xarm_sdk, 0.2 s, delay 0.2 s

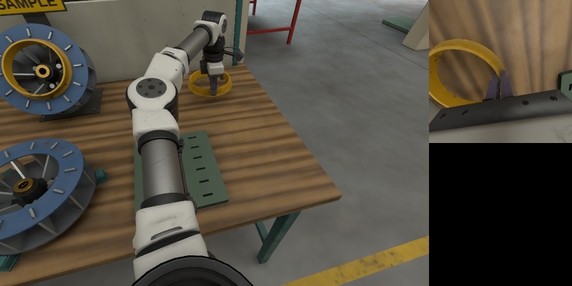R 897 -191 57, -1 0 -100, -100 8 1, 5. Base. Camera 248 -21 500, 65 -18 -74, -26 -97 0
arm.set_servo_cartesian([897.2, -190.7, 56.6, 179.6, 0.2, -94.5])
arm.set_gripper_position(37)
base.move(0.0, 0.0, 0.0)

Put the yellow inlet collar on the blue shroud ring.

arm.set_servo_cartesian([890.9, -181.6, 103.4, 181.0, -0.1, -91.3])
arm.set_gripper_position(0)
base.move(-0.1, 0.1, 0.0)
